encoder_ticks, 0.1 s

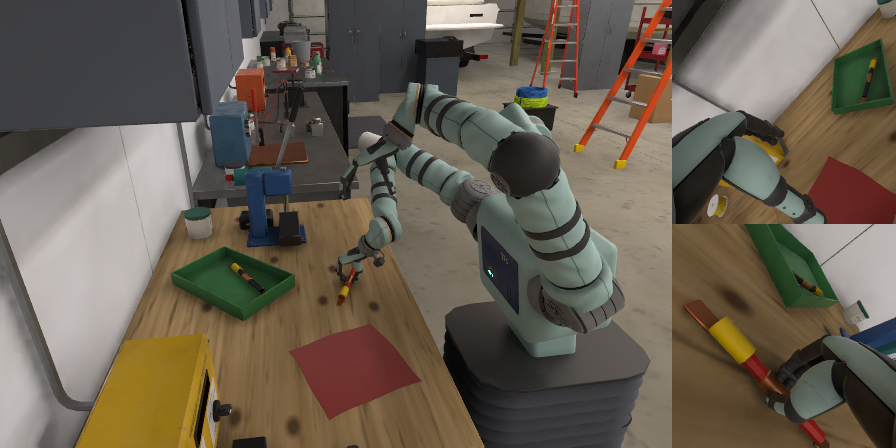R joints 109 80 -114 142 75 -95 144, 413 -270 11, -2 -10 -99, 92 -38 2, 10, tips 13 30 103, 17 51 104, 3 52 104. L joints 156 43 -92 92 143 -102 111, 404 -34 373, 0 0 -100, -100 0 0, 81, tips 13 10 103, 18 -89 104, 3 -90 105. Torso joints 212. Camera 566 845 727, -10 -90 -43, -99 12 -3
3283,2957,749,3665,2901,972,3682,10,13,30,103,17,51,104,3,52,104,3827,2542,1001,3100,3677,886,3312,81,13,10,103,18,-89,104,3,-90,105,212

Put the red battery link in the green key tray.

3288,2961,750,3668,2909,970,3680,0,15,47,95,17,39,100,3,46,102,3827,2542,1001,3100,3677,886,3312,81,13,10,103,18,-89,104,3,-90,105,212
